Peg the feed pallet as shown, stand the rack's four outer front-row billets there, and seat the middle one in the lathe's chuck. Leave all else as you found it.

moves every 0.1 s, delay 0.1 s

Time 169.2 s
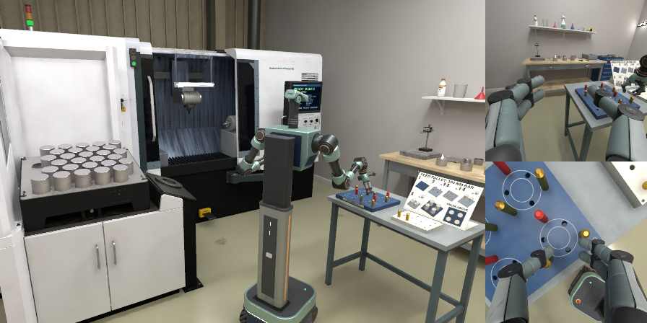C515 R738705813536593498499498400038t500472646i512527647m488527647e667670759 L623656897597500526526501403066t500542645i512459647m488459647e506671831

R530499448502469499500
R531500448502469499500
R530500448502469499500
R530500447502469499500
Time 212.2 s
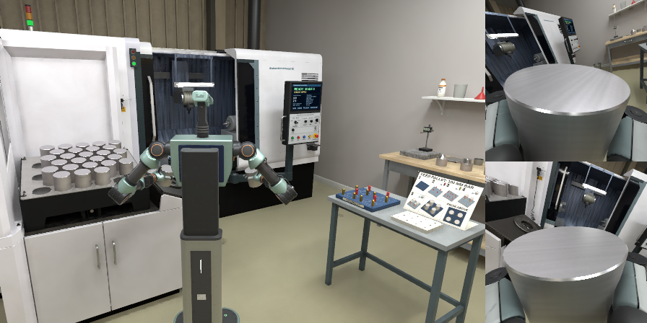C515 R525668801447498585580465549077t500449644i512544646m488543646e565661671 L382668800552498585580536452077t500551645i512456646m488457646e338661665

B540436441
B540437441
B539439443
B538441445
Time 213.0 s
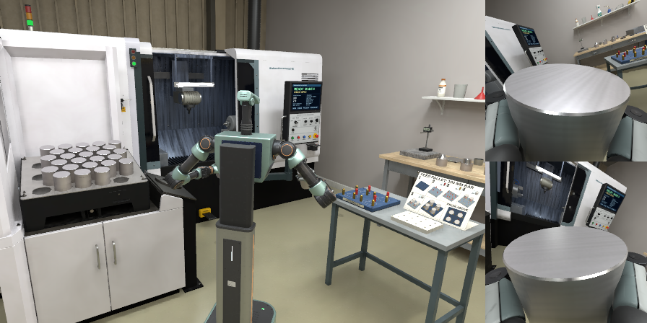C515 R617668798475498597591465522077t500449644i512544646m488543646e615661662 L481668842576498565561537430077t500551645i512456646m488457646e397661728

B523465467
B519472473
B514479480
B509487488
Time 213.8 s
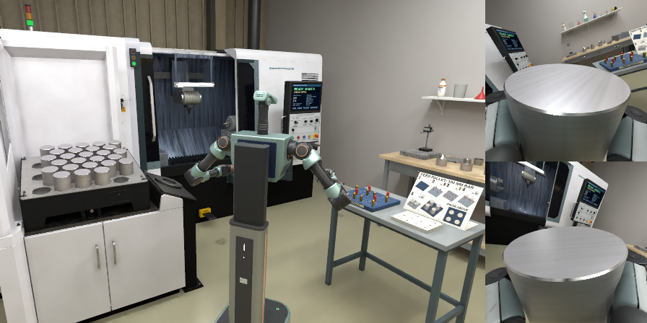C515 R646668790486497599593465512077t500449644i512544646m488543646e633661655 L516667848582498557554537424077t500551645i512456646m488457646e424661746

B527495482
R506498498498500499500 B535494477
B543492473
B549490469
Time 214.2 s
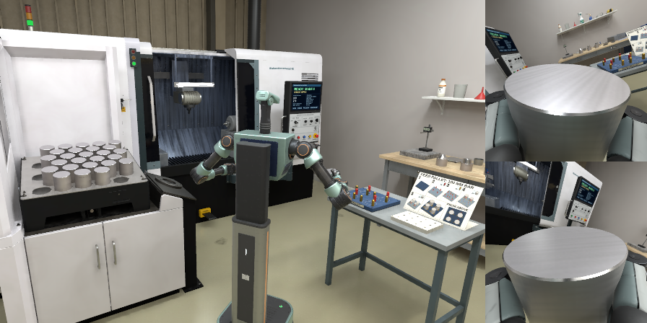C515 R658668794492497600593465507077t500449644i512544646m488543646e636661658 L530668858585498552549536421077t500551645i512456646m488457646e432662759

B554489464
R498492493 B559488461
B563488458
B568486455
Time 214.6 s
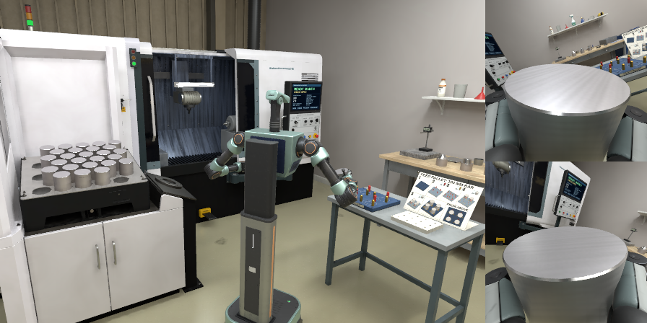C515 R681668798502497600593465497077t500449644i512544646m488543646e645661665 L561668875590498543541536416077t500551645i512456646m488457646e452661785

B570486454
B573485452
B573485452
B573484451
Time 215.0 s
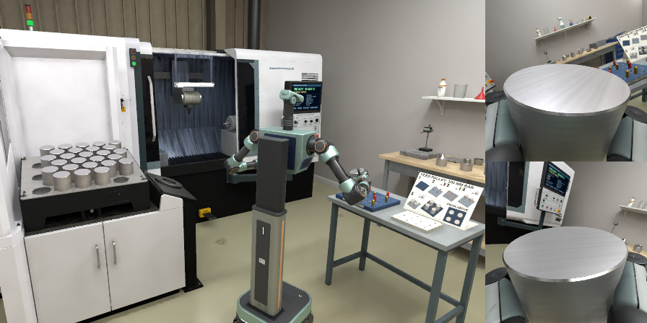C515 R712668801515497599592465485077t500449644i512544646m488543646e658661673 L603668893595498531529536412077t500551645i512456646m488457646e482661817

B572485452
B571485453
B567486456
B564487458
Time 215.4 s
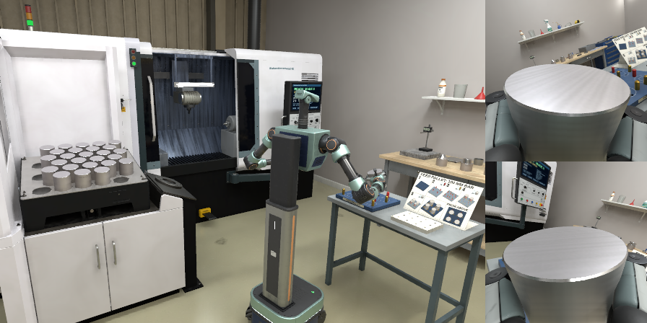C515 R743668798528497596589465473077t500449644i512544646m488543646e672661679 L647668904598498518517536408077t500551645i512456646m488457646e518661846

B560488460
B554489464
B548491468
B541493473
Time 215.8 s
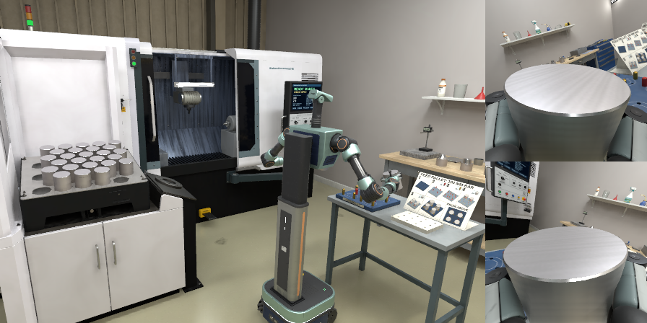C515 R768668793539497592586465463077t500449644i512544646m488543646e685661682 L685668909600498507507536407077t500551645i512456646m488457646e550661866

B534494478
B526495483
B519496487
B511498493
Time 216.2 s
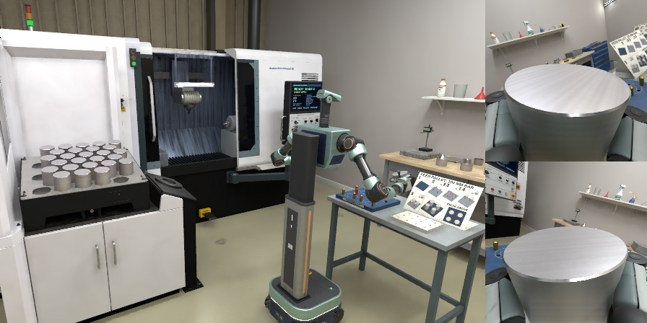C515 R781668789544497590583465458077t500449644i512544646m488543646e692661684 L706668910600498501501536407077t500551645i512456646m488457646e570661876

hold
hold
hold
hold
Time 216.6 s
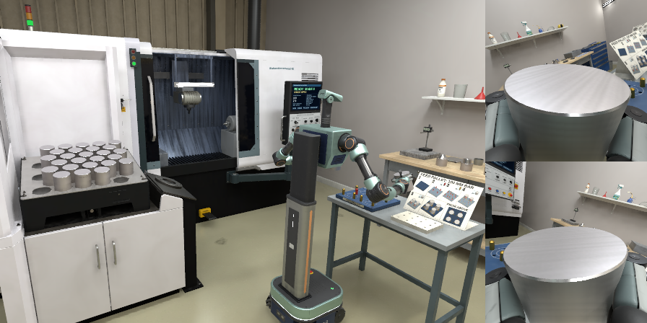C515 R782668788545497589583464457077t500449644i512544646m488543646e694661684 L708668910600498500501536407077t500551645i512456646m488457646e574661878

hold
hold
hold
hold
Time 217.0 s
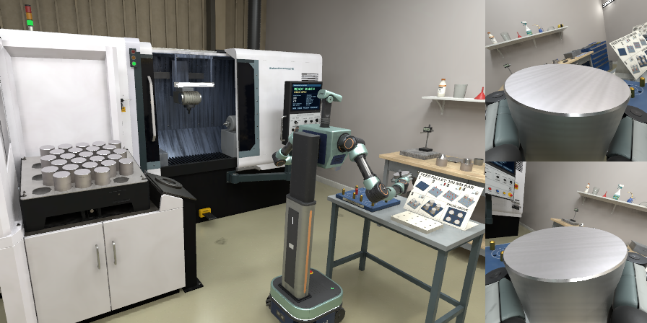C515 R783668788545497589583465457077t500449644i512544646m488543646e694661685 L708668910600498500501536407077t500551645i512456646m488457646e575661878

hold
hold
R495495508501499501500 L504495492498501500500
R495497520501497503500 L516498486496503500500
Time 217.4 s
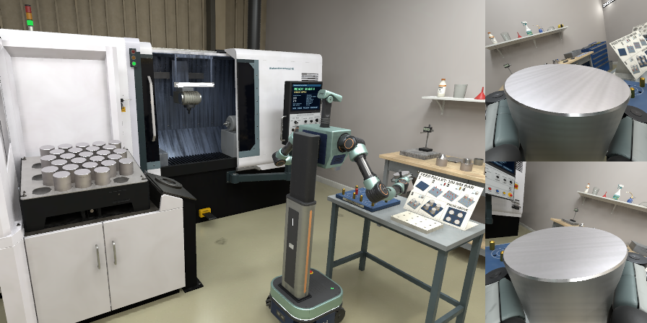C515 R782668788545497589583465457077t500449644i512544646m488543646e694661684 L708668910600498500501536407077t500551645i512456646m488457646e575661878

R494500533501496506500 L528501479494504502500
R495503540500495508500 L534504477494505504500
R494504546500494509500 L539504474492506504500
R494503547500494508500 L541503473492506503500
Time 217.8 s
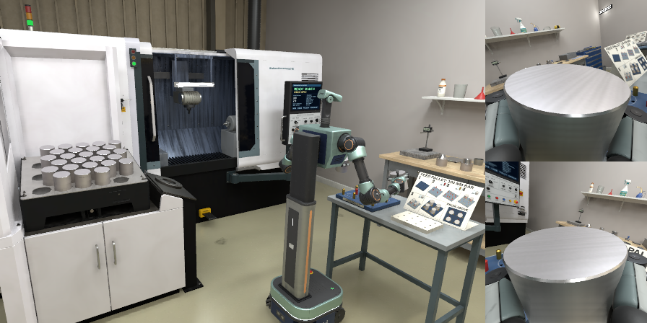C515 R781672804540496592588474461077t500449644i512544646m488543646e691673701 L721671902600498494495527404077t500551645i512456646m488457646e588673868

R494501548500494508500 L542502471492506503500
R494501549500494509500 L541502469492506503500
R494501550500494509500 L542502468492506504500
R494503552501494509500 L544502466491507504500
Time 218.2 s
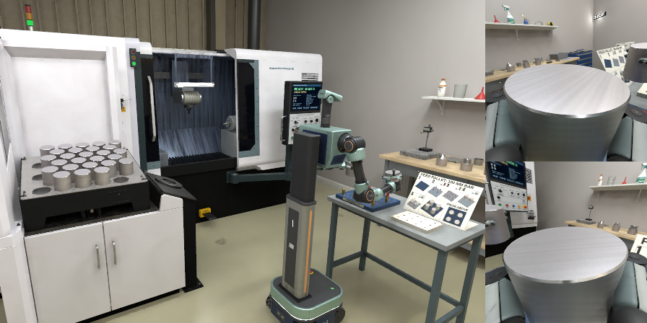C515 R780676825533498595594486468077t500450644i512544646m488543646e691680725 L740677891599498487487514402077t500551645i512456646m488457646e610680857

R495504547501494508500 L542503469492506503500
R495506541500495507500 L538506472493506503500
R495510529500496505500 L527511479495504502500
R495513518499497503500 L516515485497503502500
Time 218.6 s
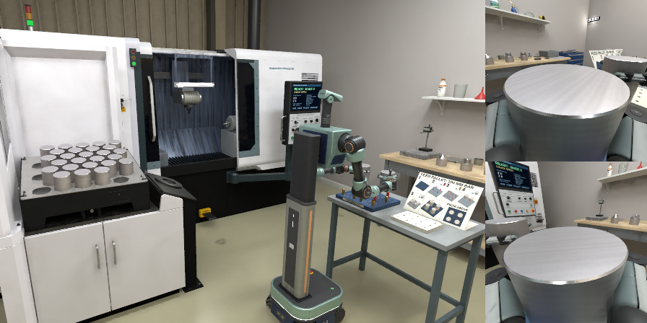C515 R780683844526498597597498474077t500450644i512544646m488543646e694679744 L758683879598499479479502402077t500551645i512456646m488457646e629679849

R495512507 L505515492
R495507502 L500509495
R495501500 L498501497
hold
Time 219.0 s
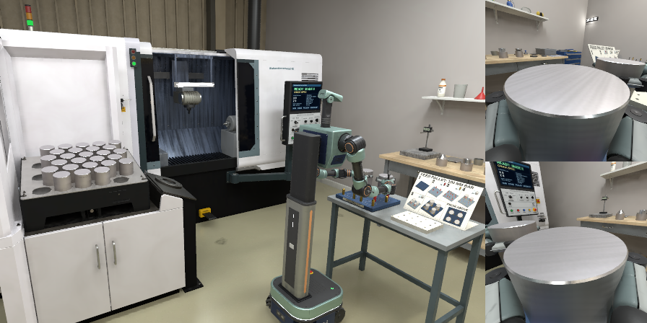C515 R779691848524498597597499476077t500450644i512544646m488543646e696678749 L761692877597498477477500403077t500551645i512456646m488457646e635678849

hold
hold
R497495499498500500500 L498494498
R497499499498500501500 L498498498500500502500
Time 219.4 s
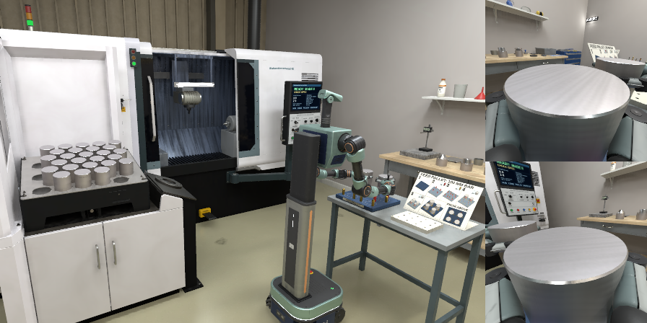C515 R779692848524498597597500476077t500450644i512544646m488543646e696678749 L761692877597498477477500403077t500551645i512456646m488457646e635677849

R496503499 L498501498
R497502499 L498501498501500502500
R497502499 L498501498
R497502499 L498503498
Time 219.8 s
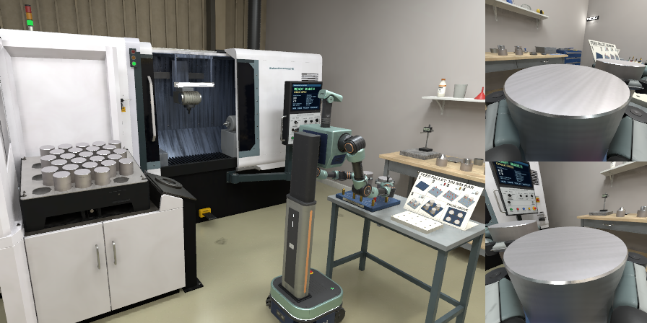C515 R779696848524499597597501476077t500450644i512544646m488544646e696677750 L761696877597499477477499403077t500551645i512456646m488457646e636677849

R497504499 L497505498
R497507499 L497508498
R497510499 L497510499
R497510499 L498510499
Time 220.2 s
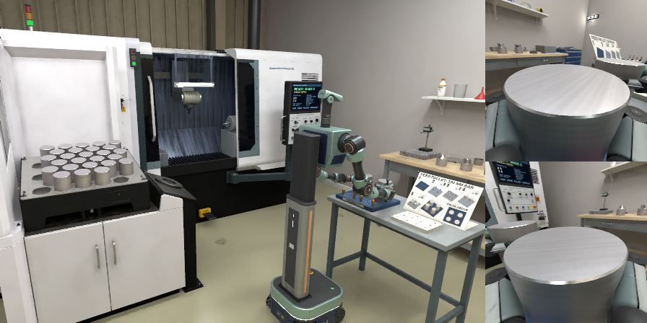C515 R779702848524499597597500476077t500450644i512544646m488543646e698677751 L761703876597499477477499403077t500551645i512456646m488457646e637676850

R497507499 L498507499
R497504498 L498504498
R497501498 L498500498
R497500498 L498499498
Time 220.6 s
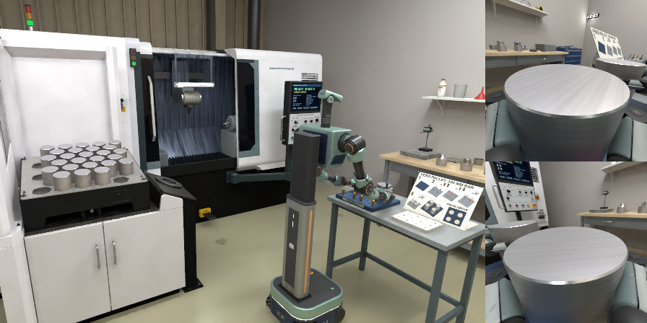C515 R778708848524498597597500476077t500450644i512544646m488543646e700676752 L761709877597499477477499403077t500551645i512456646m488457646e640675852

R497500498497500500500 L497499498
hold
L497499499500500502500
hold
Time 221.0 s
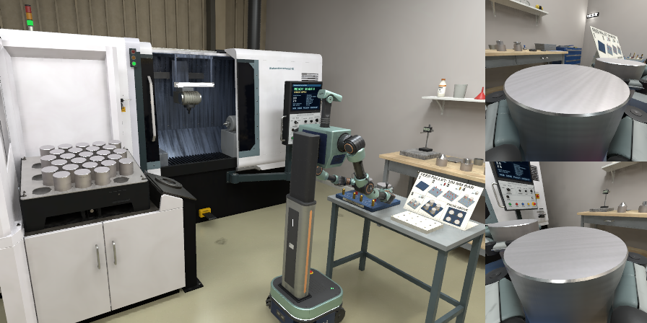C515 R778709849524500597597500476077t500450644i512544646m488544646e701675753 L761709876597500477477500403077t500551645i512456646m488457646e641674853

hold
R498493499500500500500 L498493499500500500500
hold
hold
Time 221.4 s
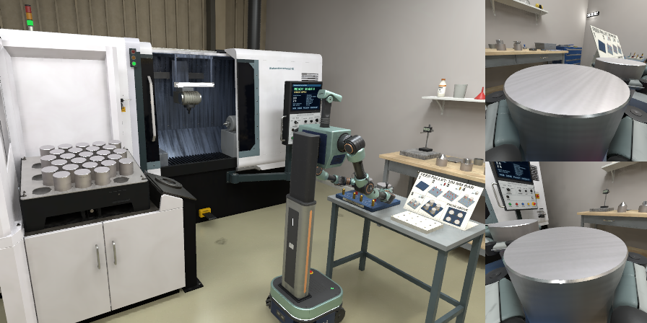C515 R778709849524499597597500476077t500450644i512544646m488543646e702675753 L762709876597500477477500403077t500551645i512456646m488457646e641674853

hold
R498498498t500531497i500480499m500480499 L498498498t500469497i500520499m500520499
Rt500513500i500491500m500491500 Lt500487500i500509500m500509500
Rt500499500i500501500m500501500 Lt500501500i500499500m500499500
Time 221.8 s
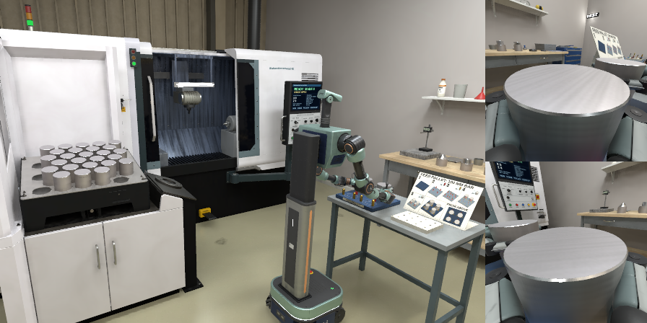C515 R778709849524499597597500476077t500449644i512544646m488544646e701675753 L761709876597499477477500403077t500551645i512456646m488456646e641674853

Rt500499500i500501500m500502500 Lt500501500i500498500m500498500
Rt500499500i500502500m500502500 Lt500501500i500498500m500498500
Rt500499500i500503500m500503500 L498498498t500501500i500497500m500497500
Rt500495501i500510501m500510501 Lt500506501i500490501m500490501
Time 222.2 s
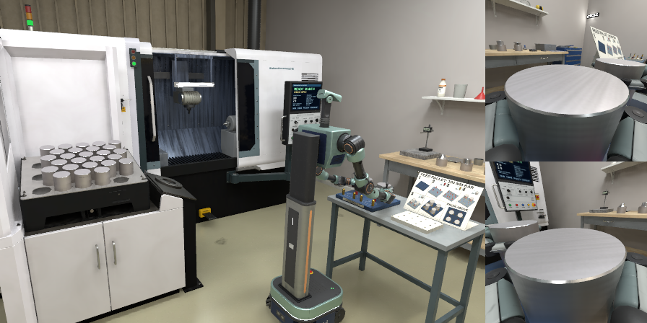C515 R778708849524499597597500476085t500445644i512547646m488547646e702674753 L761709876597499477477500403086t500555644i512452646m488453645e642674853

Rt500494502i500511501m500511501 Lt500506501i500490501m500489501
Ri500509500m500510500 Lt500505501i500491501m500491501
Rt500500501i500505500m500505500 Lt500499500i500495500m500495500
Rt500504500 Lt500496500i500498500m500498500
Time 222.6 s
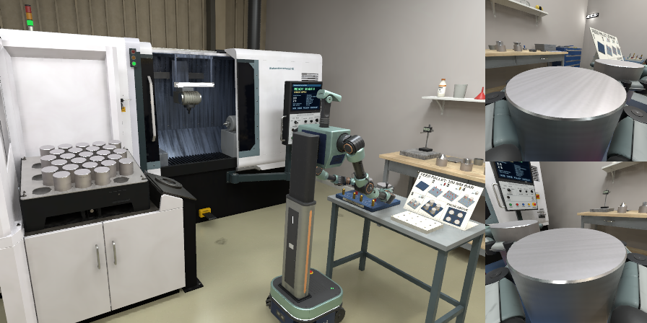C515 R778708848524499597597500476103t500439646i512558646m488559646e702674754 L761708876597499477477500403103t500561645i512441647m488441647e642674853

Ri500499501m500498501 Lm500500501
Ri500497500m500496500 Li500501500m500502500
R499497498t500501500i500496500 L497498500t500499500i500502500m500503500
R499494497499500500500i500496500m500497500 L496495500500500501500i500503500m500504500
R498486496 L496487500i500503500m500503500
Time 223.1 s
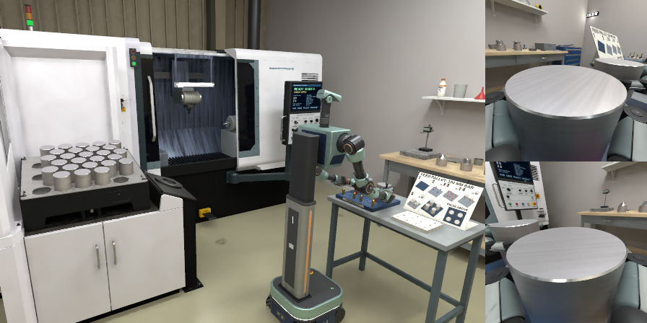C515 R778708848524500597597500476097t500443645i512557646m488557647e702675753 L761708876597500477477500403099t500557645i512441646m488441647e641674853

R498477496i500499500 L497477501i500503500
R498467494500501500500 L496465501
R499459491 L493454502
R499457483500502500500 L484453507500498500500
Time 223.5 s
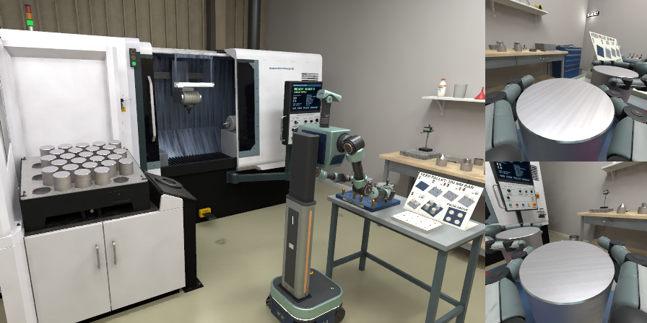C515 R778700847524501597597500476095t500443646i512555647m488555647e698677750 L760700877597501477477500403096t500557645i512444646m488444647e637676851

R500458475500503500500 L473458513500496500500
R499462468501504500500 L465464517500496500500
R498462463501505500500 L461465519500495499500
R497465461501505500500 L460467520500495499500
